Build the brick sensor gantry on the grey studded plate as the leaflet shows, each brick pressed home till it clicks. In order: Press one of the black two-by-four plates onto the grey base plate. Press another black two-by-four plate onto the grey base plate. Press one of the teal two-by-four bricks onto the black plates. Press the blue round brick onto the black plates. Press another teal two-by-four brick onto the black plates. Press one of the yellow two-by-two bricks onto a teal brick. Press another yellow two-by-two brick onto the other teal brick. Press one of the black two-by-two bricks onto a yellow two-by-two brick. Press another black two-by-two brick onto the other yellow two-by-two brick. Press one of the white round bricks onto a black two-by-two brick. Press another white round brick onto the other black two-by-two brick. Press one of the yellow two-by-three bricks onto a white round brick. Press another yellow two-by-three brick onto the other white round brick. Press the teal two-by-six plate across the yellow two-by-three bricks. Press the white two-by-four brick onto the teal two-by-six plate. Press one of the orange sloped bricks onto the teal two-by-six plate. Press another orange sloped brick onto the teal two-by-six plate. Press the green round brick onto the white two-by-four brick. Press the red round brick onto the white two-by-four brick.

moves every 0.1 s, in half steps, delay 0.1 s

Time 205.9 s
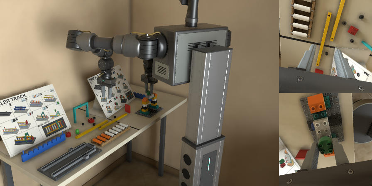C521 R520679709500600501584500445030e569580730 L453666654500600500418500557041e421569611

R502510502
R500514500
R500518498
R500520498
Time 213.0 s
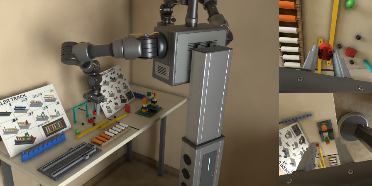C521 R547592738500600500584500445041e608511725 L439685640499600500427499568030e417582592

L588458577500494500500
L584456580500494500500
L583456584500494500500
L580458586500494500500e542478605
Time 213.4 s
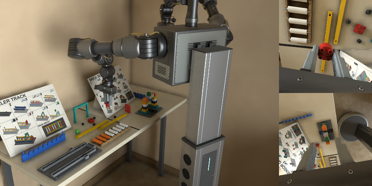C521 R547592738500600500584500445041e608511725 L458675657500600500424500565030e423579616

L582460588500494500500e552478607
L580464590500494500500e555478599
L583468593500494498500e568470606
L582474590e575462601
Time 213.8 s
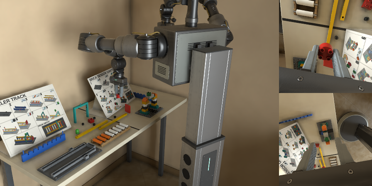C521 R547593738500600500584500445041e608512725 L474668675500600500421500561030e434574637

L584476591500496500500
L589486586500494500500
L593496582500494500500
L598504581502494498500
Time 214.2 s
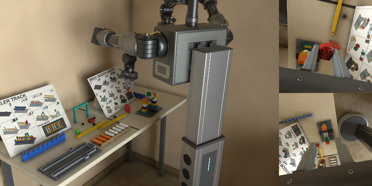C521 R547592738500600500584500445041e608511725 L489665690500600499419500559030e447571651

L597512575
L600520571502496500500e608516563
L600526568500496500500
L598532561500496500500
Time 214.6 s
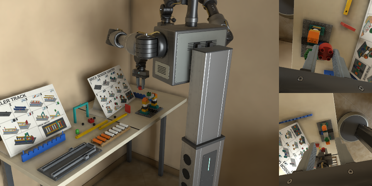C521 R547592738500600500584500445041e608511725 L508668705500600499417500556030e466574665

L589534553502496500500
L569538541
L540538525
L516532511
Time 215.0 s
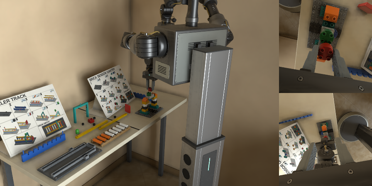C521 R547592738500600500584500445041e608511725 L524675715500600499416500555030e487580672

hold
hold
hold
hold
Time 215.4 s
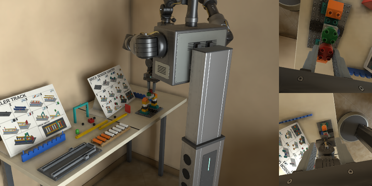C521 R547592738500600500584500445041e608511725 L525678716500600500416500555030e491583673

L500506498
L498512498498500502500
L498512498
L498510500
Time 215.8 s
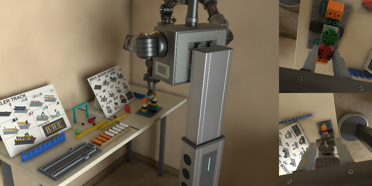C521 R547592738500600500584500445041e608511725 L525680716500600499416500555030e491584673

L500514500
L500518500
L500522500
L500522500
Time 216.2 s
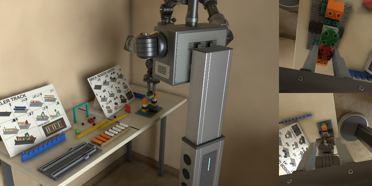C521 R547592738500600500584500445041e608511725 L525681716499600499416500555030e493585673

L500520500
L500518500
L500510500
L500502500
hold
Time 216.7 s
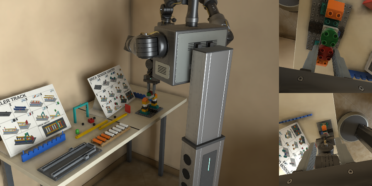C521 R547592738500600500584500445041e608511725 L525681716499600499416500555030e493585673

L500500500
hold
hold
L500500498500500500521
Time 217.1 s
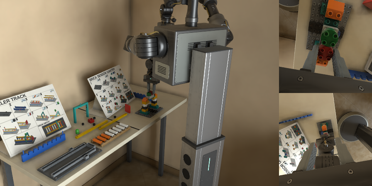C521 R547592738500600500584500445041e608511725 L525681716499600499416500555030e492585673

hold
hold
L500500500
L499486496
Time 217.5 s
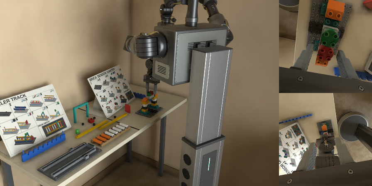C521 R547592738500600500584500445041e608511725 L525681716499600499416500555051e492585673

L496460489
L484440470e450454496
L469434441e423436486
L469430422e419426479
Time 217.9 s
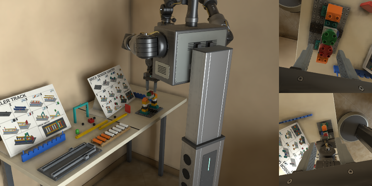C521 R547592738500600500584500445041e608511725 L524675714499600500416500555051e488581672

L480418427e439416481
L500410451e470410488
L516408481e497414493
L517430495
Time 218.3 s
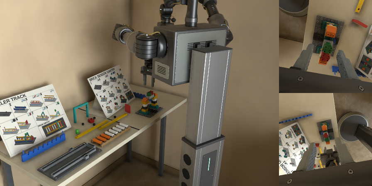C521 R547592738500600500584500445041e608511725 L520659700500600500416499555051e475565669

L506468493
L494496489
hold
hold
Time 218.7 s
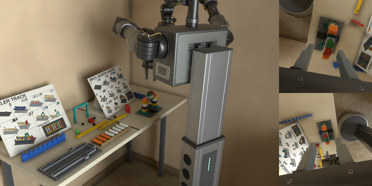C521 R548592738500600500584500445041e608512725 L521651699499600499416500555051e475558668

hold
hold
hold
hold
